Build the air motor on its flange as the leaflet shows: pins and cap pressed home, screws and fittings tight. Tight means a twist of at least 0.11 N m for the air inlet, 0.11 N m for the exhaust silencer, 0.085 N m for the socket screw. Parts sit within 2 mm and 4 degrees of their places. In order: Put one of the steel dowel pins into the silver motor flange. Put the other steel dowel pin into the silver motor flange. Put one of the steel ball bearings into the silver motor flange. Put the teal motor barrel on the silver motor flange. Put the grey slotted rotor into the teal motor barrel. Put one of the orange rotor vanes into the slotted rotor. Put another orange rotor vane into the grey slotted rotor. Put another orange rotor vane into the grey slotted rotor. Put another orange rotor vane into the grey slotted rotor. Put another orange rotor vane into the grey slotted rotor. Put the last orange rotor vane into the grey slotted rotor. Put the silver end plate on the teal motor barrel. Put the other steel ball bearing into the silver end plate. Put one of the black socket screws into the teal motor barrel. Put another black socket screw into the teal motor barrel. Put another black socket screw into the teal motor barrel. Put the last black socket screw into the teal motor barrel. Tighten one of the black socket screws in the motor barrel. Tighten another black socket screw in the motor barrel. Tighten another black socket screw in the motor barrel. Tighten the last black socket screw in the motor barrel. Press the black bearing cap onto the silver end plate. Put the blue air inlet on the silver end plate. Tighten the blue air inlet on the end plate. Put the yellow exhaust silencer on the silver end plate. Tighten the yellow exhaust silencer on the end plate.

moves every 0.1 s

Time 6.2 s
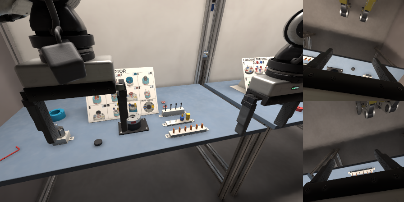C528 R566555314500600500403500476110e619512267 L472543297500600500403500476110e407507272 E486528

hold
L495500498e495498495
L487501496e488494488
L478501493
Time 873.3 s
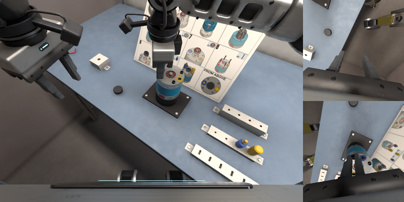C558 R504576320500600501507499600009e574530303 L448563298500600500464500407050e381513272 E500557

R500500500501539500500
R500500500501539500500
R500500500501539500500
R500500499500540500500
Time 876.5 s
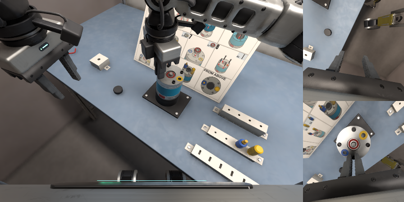C558 R504576320503600501539500408009e572534304 L448563298500600500464500407050e381513272 E500557

hold
hold
R500500500500500500514
R500500500500500500507
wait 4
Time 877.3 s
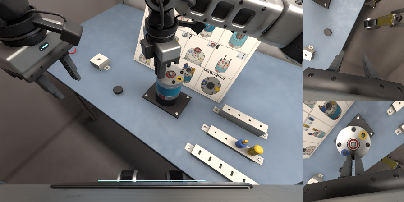C558 R504576320502600501539500408016e572534304 L448563298500600500464500407050e381513272 E500557

hold
hold
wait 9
R500500500500493500500
R500500500500481500500
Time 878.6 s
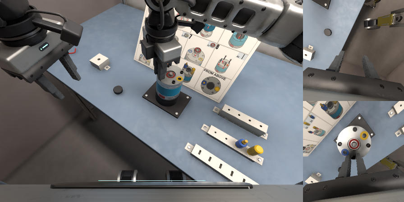C558 R504576320502600501546500411016e572534304 L448563298500600500464500407050e381513272 E500557

R500500500500472500500
R500500500499469500500
R501500500499469499500
R501500501500470500500
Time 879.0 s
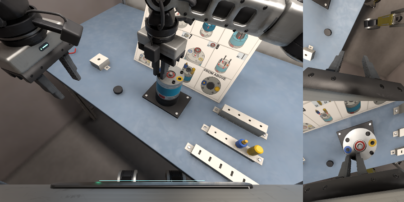C558 R504576320502600502581499442016e572533304 L448563298500600500464500407050e381513272 E500557

R500500501500470500500
R500500500500470500500
R499500500500470500500
R500500500500470500500
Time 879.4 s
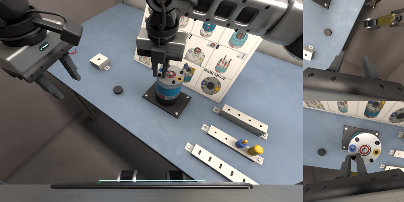C558 R504576320501600503599499484016e573532304 L448563298500600500464500407050e381513272 E500557

R500500500499469499500
R500500500499469499500
R500500500500470500500
R500500500500470500500
